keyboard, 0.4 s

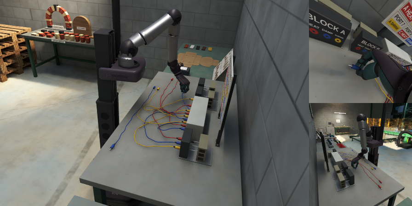R 267 792 1549, 1 100 0, 81 -1 -59, 7, tips 13 34 125, 25 56 126, 6 56 126, -10 42 56, -22 42 51. Base. Camera 855, 3 51 86, 100 -5 0

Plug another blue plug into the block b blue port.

> a10 r3 s8 e26 x7
